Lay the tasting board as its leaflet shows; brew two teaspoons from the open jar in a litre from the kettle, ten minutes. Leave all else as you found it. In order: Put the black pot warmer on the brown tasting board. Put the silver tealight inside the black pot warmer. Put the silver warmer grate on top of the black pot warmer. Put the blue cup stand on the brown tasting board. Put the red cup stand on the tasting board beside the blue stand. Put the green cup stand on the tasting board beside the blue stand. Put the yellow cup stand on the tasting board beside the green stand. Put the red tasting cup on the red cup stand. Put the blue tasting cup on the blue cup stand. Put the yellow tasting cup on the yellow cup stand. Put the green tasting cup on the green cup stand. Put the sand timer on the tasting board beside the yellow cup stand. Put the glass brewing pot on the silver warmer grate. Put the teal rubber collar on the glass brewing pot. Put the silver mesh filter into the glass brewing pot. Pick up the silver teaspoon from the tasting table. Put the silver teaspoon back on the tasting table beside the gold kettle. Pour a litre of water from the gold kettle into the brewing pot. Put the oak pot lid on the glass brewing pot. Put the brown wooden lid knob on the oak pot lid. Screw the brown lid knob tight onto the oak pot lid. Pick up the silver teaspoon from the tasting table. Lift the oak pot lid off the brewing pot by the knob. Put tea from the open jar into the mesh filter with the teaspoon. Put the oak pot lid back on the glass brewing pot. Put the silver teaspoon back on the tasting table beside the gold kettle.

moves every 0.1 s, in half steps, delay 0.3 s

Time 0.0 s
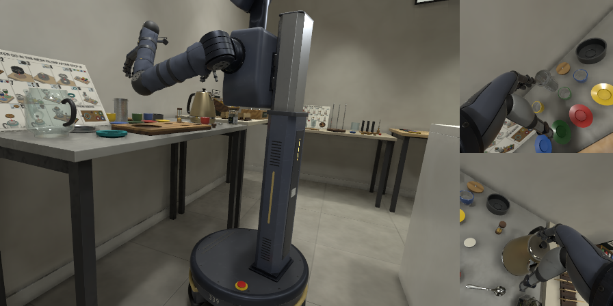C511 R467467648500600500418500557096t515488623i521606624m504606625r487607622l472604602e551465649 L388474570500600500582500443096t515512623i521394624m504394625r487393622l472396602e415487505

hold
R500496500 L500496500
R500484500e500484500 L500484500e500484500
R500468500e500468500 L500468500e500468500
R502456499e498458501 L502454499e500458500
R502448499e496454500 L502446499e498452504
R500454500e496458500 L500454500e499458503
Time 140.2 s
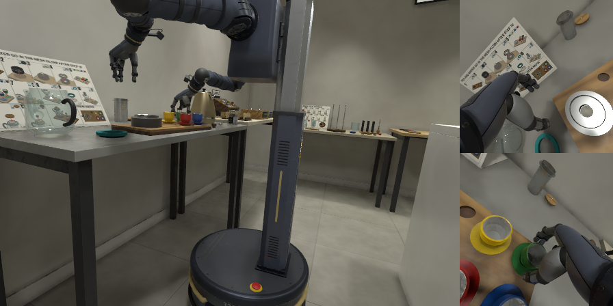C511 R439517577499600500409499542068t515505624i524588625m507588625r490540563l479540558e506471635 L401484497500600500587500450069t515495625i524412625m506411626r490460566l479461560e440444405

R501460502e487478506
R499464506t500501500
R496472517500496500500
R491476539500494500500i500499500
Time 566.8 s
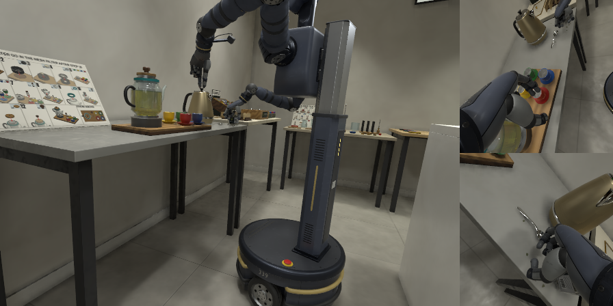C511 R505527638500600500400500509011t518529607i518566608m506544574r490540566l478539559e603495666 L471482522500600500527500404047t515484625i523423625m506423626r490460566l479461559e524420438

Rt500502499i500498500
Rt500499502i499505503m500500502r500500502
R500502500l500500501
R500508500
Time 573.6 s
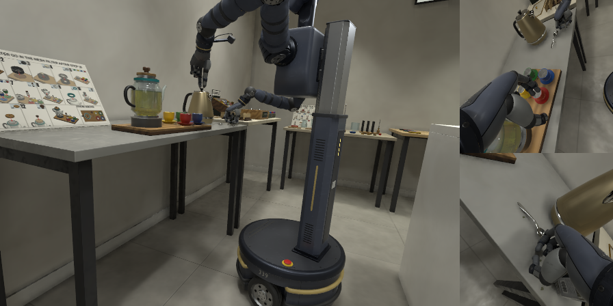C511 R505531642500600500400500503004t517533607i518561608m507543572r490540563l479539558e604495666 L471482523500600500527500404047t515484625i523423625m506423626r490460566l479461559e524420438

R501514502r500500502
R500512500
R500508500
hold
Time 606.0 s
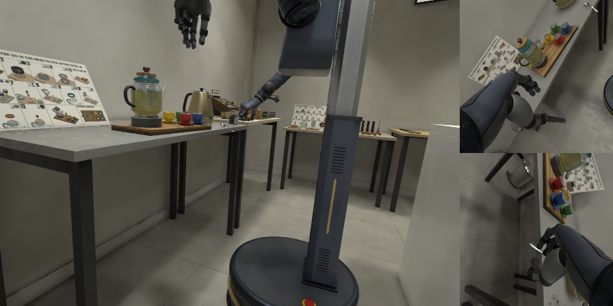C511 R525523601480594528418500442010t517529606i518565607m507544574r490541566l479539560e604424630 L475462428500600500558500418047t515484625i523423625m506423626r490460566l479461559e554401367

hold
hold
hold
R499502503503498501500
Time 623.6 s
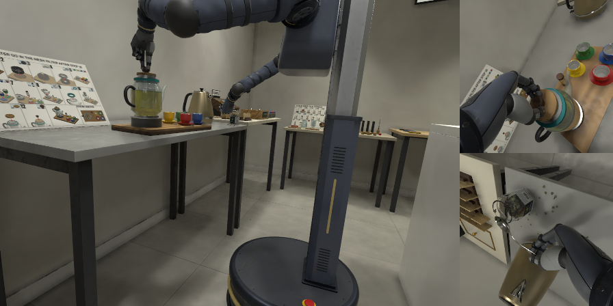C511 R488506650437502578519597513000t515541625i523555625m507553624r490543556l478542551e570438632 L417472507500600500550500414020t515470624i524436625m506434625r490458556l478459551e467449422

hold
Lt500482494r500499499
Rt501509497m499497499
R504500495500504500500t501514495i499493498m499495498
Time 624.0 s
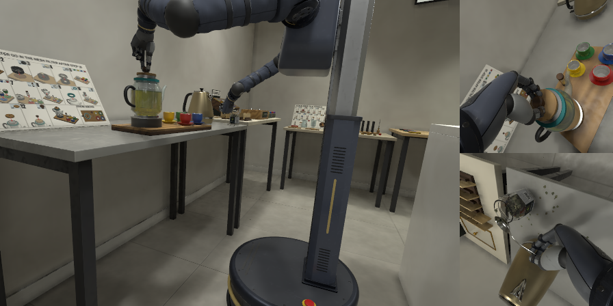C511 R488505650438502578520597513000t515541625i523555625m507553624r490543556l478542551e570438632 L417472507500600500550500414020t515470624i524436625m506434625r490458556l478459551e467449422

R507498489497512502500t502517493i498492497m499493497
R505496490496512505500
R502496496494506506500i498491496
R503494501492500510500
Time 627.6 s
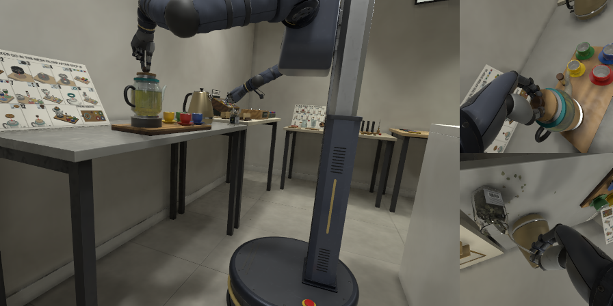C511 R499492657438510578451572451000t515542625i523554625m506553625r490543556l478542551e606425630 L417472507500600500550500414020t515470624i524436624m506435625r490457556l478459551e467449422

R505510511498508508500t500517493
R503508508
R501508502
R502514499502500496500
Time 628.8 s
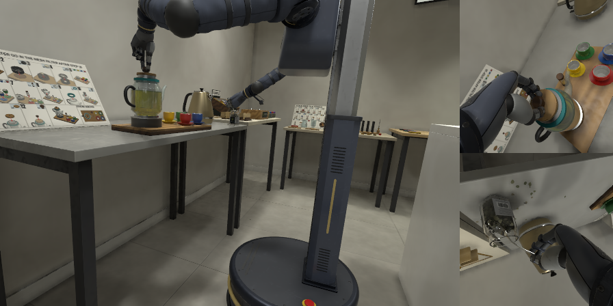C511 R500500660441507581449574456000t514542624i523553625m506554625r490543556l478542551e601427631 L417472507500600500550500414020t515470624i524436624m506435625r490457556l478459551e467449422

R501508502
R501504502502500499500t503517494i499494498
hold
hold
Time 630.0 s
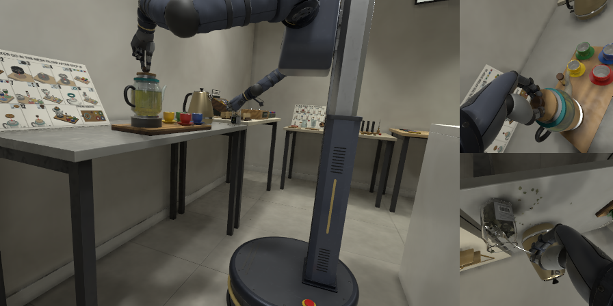C511 R500504661442507581452578459000t514542625i523553625m506555625r490543556l478542551e599429632 L417472507500600500550500414020t515470624i524436624m506435625r490457556l478459551e467449422

hold
hold
hold
hold
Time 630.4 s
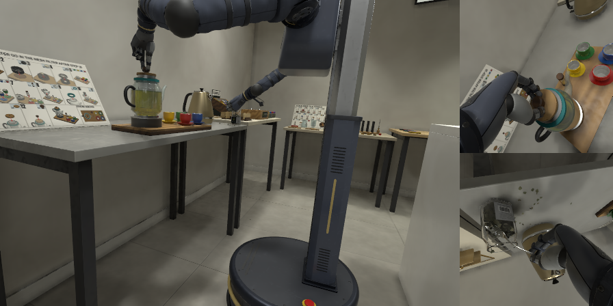C511 R500504661442507581452578459000t514542625i523553625m506555625r490543556l478542551e599429632 L417472507500600500550500414020t515470624i524436624m506435625r490457556l478459551e467449422

hold
hold
hold
hold
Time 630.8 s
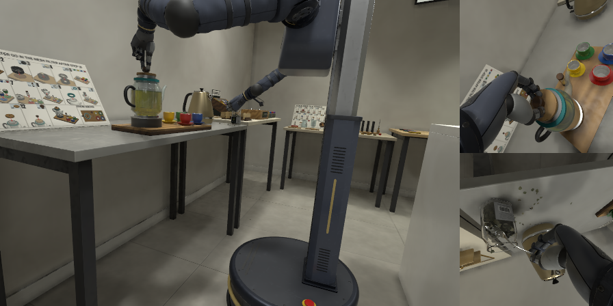C511 R500504661442507581452578459000t514542625i523553625m506555625r490543556l478542551e599429632 L417472507500600500550500414020t515470624i524436624m506435625r490457556l478459551e467449422

hold
hold
hold
hold
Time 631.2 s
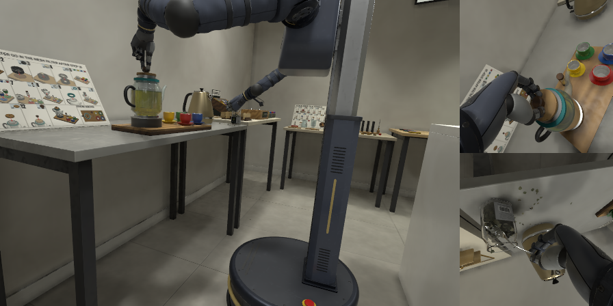C511 R500504661442507581452578459000t514542625i523553625m506555625r490543556l478542551e599429632 L417472507500600500550500414020t515470624i524436624m506435625r490457556l478459551e467449422

hold
hold
hold
hold
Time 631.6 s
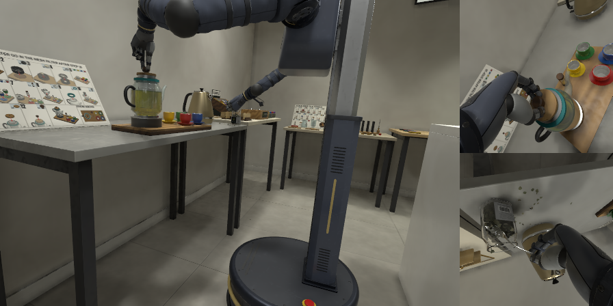C511 R500504661442507581452578459000t514542625i523553625m506555625r490543556l478542551e599429632 L417472507500600500550500414020t515470624i524436624m506435625r490457556l478459551e467449422

hold
hold
hold
hold
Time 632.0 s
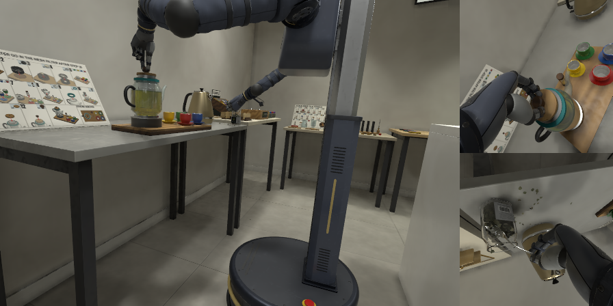C511 R500504661442507581452578459000t514542625i523553625m506555625r490543556l478542551e599429632 L417472507500600500550500414020t515470624i524436624m506435625r490457556l478459551e467449422

hold
hold
hold
hold
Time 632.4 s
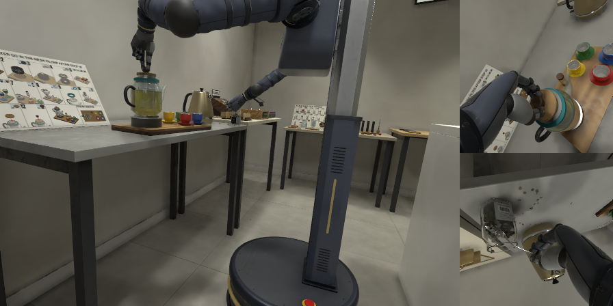C511 R500504661442507581452578459000t514542625i523553625m506555625r490543556l478542551e599429632 L417472507500600500550500414020t515470624i524436624m506435625r490457556l478459551e467449422

hold
hold
hold
hold
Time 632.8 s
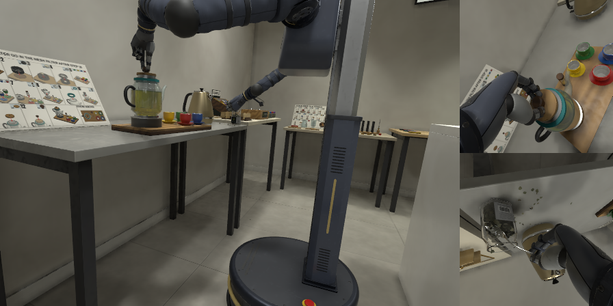C511 R500504661442507581452578459000t514542625i523553625m506555625r490543556l478542551e599429632 L417472507500600500550500414020t515470624i524436624m506435625r490457556l478459551e467449422

hold
hold
hold
hold
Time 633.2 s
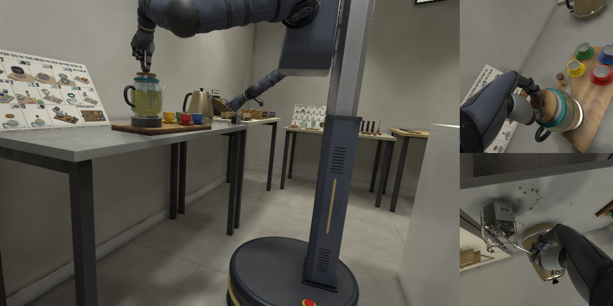C511 R500504661442507581452578459000t514542625i523553625m506555625r490543556l478542551e599429632 L417472507500600500550500414020t515470624i524436624m506435625r490457556l478459551e467449422

hold
Rt502517493
hold
hold
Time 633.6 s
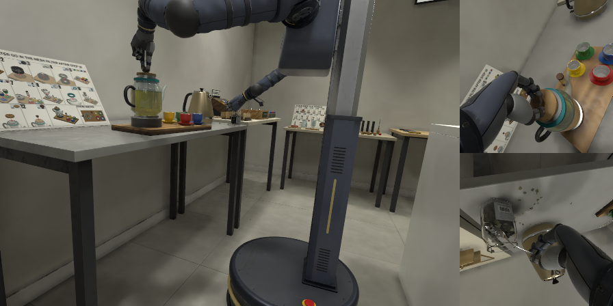C511 R500504661442507581452578459000t514542625i523553625m506555625r490543556l478542551e599429632 L417472507500600500550500414020t515470624i524436624m506435625r490457556l478459551e467449422

hold
hold
hold
hold
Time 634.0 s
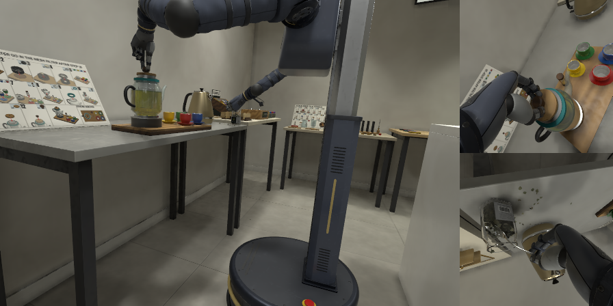C511 R500504661442507581452578459000t513542624i523553625m506555625r490543556l478542551e599429632 L417472507500600500550500414020t515470624i524436624m506435625r490457556l478459551e467449422

hold
hold
hold
hold
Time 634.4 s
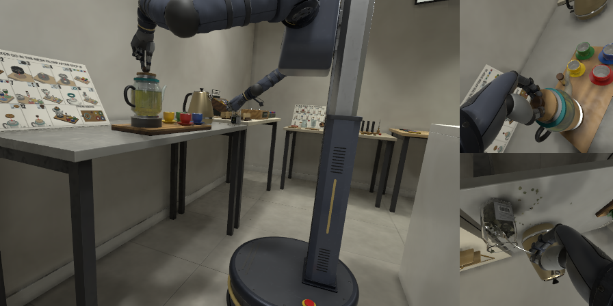C511 R500504661442507581452578459000t513542624i523553625m506555625r490543556l478542551e599429632 L417472507500600500550500414020t515470624i524436624m506435625r490457556l478459551e467449422

hold
hold
hold
hold
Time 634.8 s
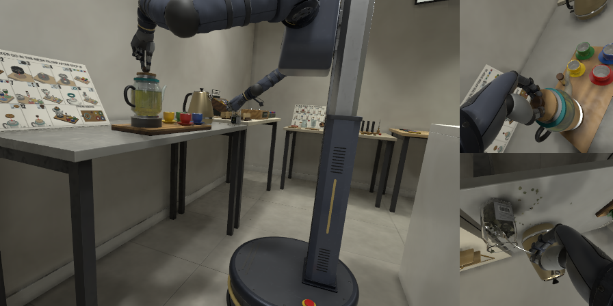C511 R500504661442507581452578459000t513542624i523553625m506555625r490543556l478542551e599429632 L417472507500600500550500414020t515470624i524436624m506435625r490457556l478459551e467449422

hold
hold
hold
hold
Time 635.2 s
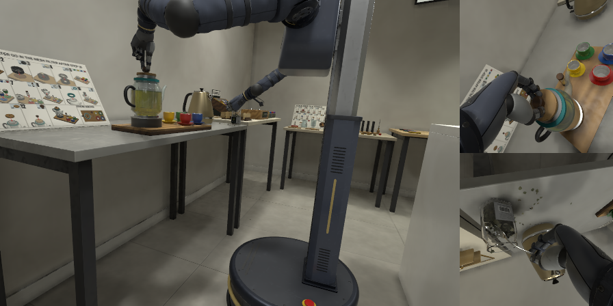C511 R500504661442507581452578459000t513542624i523553625m506555625r490543556l478542551e599429632 L417472507500600500550500414020t515470624i524436624m506435625r490457556l478459551e467449422

hold
hold
hold
hold
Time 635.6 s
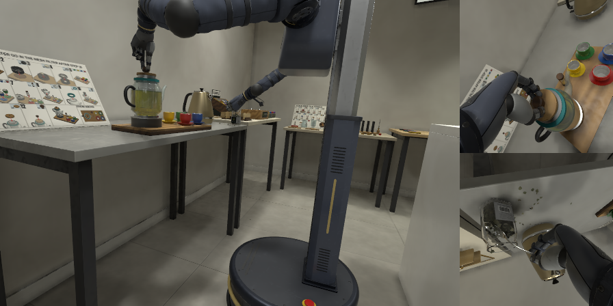C511 R500504661442507581452578459000t513542624i523553625m506555625r490543556l478542551e599429632 L417472507500600500550500414020t515470624i524436624m506435625r490457556l478459551e467449422

hold
hold
hold
hold
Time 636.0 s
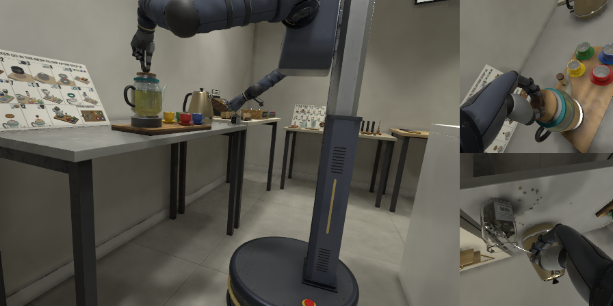C511 R500504661442507581452578459000t513542624i523553625m506555625r490543556l478542551e599429632 L417472507500600500550500414020t515470624i524436624m506435625r490457556l478459551e467449422

hold
Lt502482495i497509498
hold
hold
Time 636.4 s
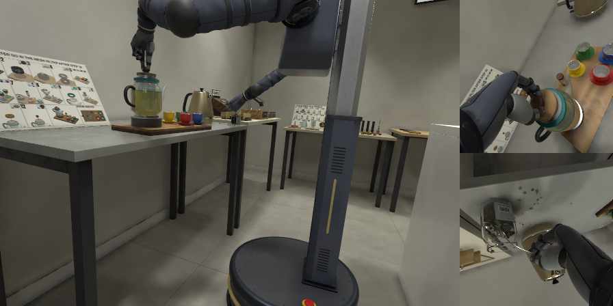C511 R500504661442507581452578459000t513542624i523553625m506555625r490543556l478542551e599429632 L417472507500600500550500414020t515470624i524436624m506435625r490457556l478459551e467449422

hold
hold
hold
hold
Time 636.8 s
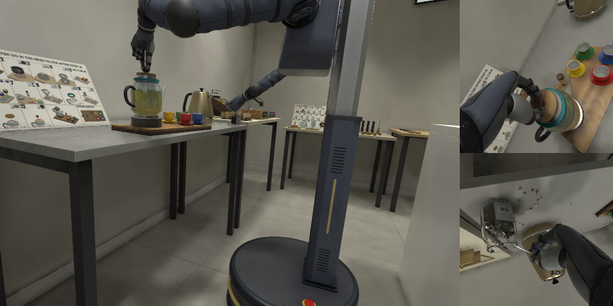C511 R500504661442507581452578459000t513542624i523553625m506555625r490543556l478542551e599429632 L417472507500600500550500414020t515471624i522436625m506435625r490457556l478459551e467449422

hold
hold
Lt501481494i499508497
hold
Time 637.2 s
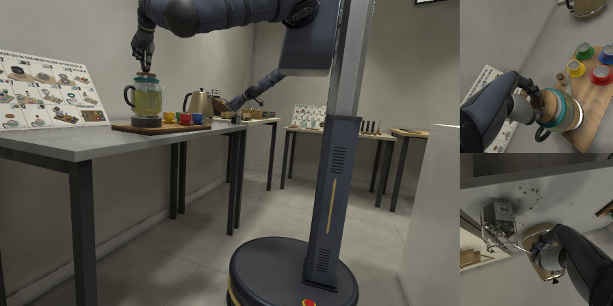C511 R500504661442507581452578459000t513542624i523553625m506555625r490543556l478542551e599429632 L417472507500600500550500414020t515471624i522436625m506435625r490457556l478459551e467449422

hold
hold
hold
hold
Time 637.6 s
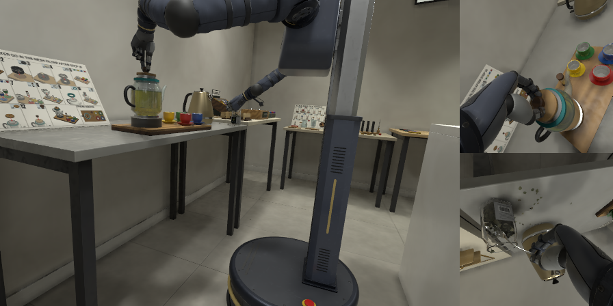C511 R500504661442507581452578459000t513542624i523553625m506555625r490543556l478542551e599429632 L417472507500600500550500414020t515471624i522436625m506435625r490457556l478459551e467449422

hold
hold
hold
hold
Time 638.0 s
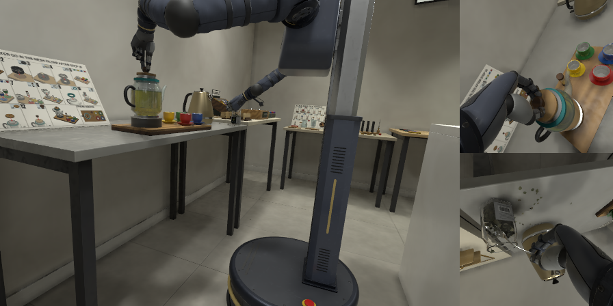C511 R500504661442507581452578459000t513542624i523553625m506555625r490543556l478542551e599429632 L417472507500600500550500414020t515471624i522436625m506435625r490457556l478459551e467449422

Lt500481494i499508498
hold
R499498498t504517493i498493497m500491495
R501496497502498499500
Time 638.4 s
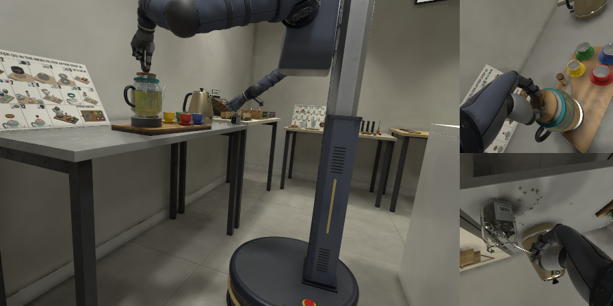C511 R500504661442507581452578459000t513542624i523553625m506555625r490543556l478542551e599429632 L417472507500600500550500414020t515471624i522436625m506435625r490457556l478459551e467449422

R500496496504498495500
R496496493505498492500
R495496492506496491500
R496498493508496490500
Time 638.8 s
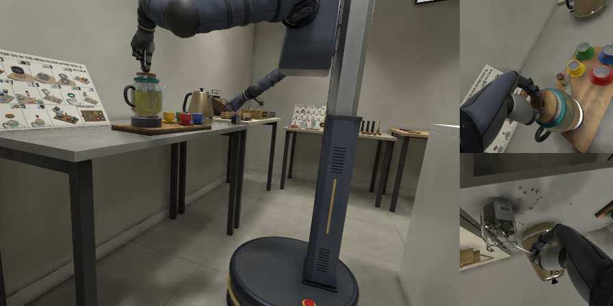C511 R500504660441507581453579460000t514542624i523553625m507554625r490543556l478542551e599429632 L417472507500600500550500414020t515471624i523436625m506435625r490457556l478459551e467449422

R496500493510498489500
R494500494510498489500
R494500494510498489500
R493502493510500489500
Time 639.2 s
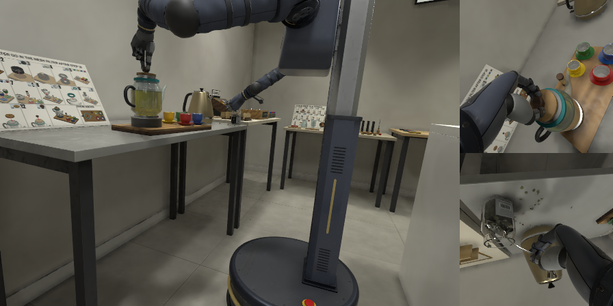C511 R499503659440506580461585464000t514542624i523553625m507554625r490543556l478542551e598429632 L417472507500600500550500414020t515471624i523436625m506435625r490457556l478459551e467449422

R491502494510500489500
R491500494508500490500
R491498494507500489500t502517493m499492496e479500504
R493498493505500490500
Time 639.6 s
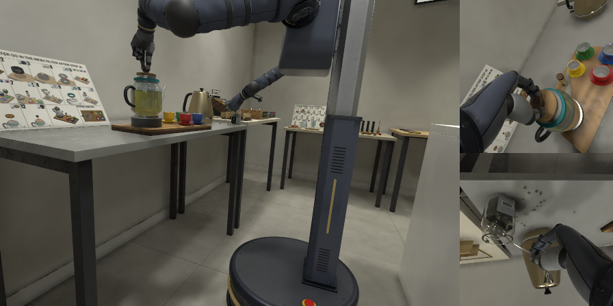C511 R498503657439505579469590470000t514542624i523553625m507554625r490543556l478542551e595430632 L417472507500600500550500414020t515471624i523436625m506435625r490457556l478459551e467449422

R494498494506500491500
R494500494508500490500
R492500495508500490500
R495502496507502489500
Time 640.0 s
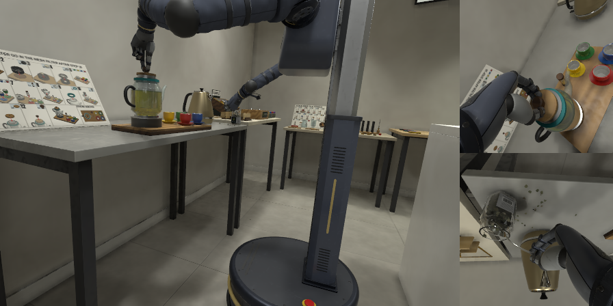C511 R496503656440506580476594475000t514542624i523553625m506554625r490543556l478542551e592430633 L417472507500600500550500414020t514471624i523436625m506435625r490457556l478459551e467449422

R496506498510502486500
R495508496510500486500
R496510498510500486500
R496510498512500485500
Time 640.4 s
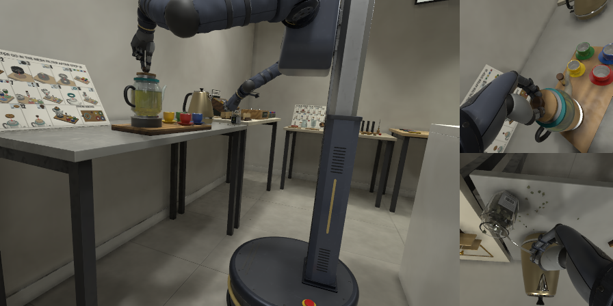C511 R495504655441506580484597482000t514543624i523554625m506554625r490543556l478542551e587431633 L417472507500600500550500414020t514471624i523436625m506435625r490457556l478459551e467449422

R498510497512500485500
R498510497510500486500
R498508497510500486500
R498506497509500487500
